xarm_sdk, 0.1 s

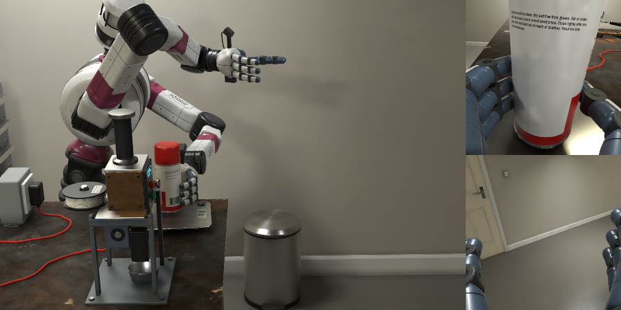R 614 -227 360, 88 -48 0, -48 -88 0, 126, tips 0 -76 145, 23 74 146, 0 74 146, -23 74 147. L 355 -414 71, -17 -99 0, -99 17 0, 58, tips 0 41 145, 23 -34 147, 0 -34 147, -23 -34 147. Camera 564 -2130 761, -2 95 -33, 100 2 -2
right.set_servo_cartesian([614.1, -226.8, 359.9, -137.8, -89.9, -71.0])
right.set_gripper_position(850)
right.move_thumb(0.0, -75.8, 144.9)
right.move_index(23.0, 74.3, 146.3)
right.move_middle(0.0, 73.6, 146.3)
right.move_ring(-23.0, 73.7, 146.6)
left.set_servo_cartesian([355.5, -413.8, 70.7, 107.0, -89.8, -26.8])
left.set_gripper_position(388)
left.move_thumb(0.0, 41.0, 144.9)
left.move_index(23.0, -34.3, 146.5)
left.move_middle(0.0, -34.2, 146.5)
left.move_ring(-23.0, -34.2, 146.6)

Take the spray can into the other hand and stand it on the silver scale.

right.set_servo_cartesian([614.0, -226.7, 360.1, -128.7, -89.9, -80.2])
right.move_thumb(0.0, -75.4, 144.6)
right.move_index(23.0, 73.8, 146.1)
right.move_middle(0.0, 74.0, 146.1)
right.move_ring(-23.0, 73.6, 146.9)
left.set_servo_cartesian([355.0, -413.7, 68.3, 104.3, -89.8, -24.1])
left.set_gripper_position(287)
left.move_thumb(0.0, 11.3, 138.0)
left.move_index(23.0, -17.8, 143.5)
left.move_middle(0.0, -17.7, 143.5)
left.move_ring(-23.0, -17.7, 143.5)
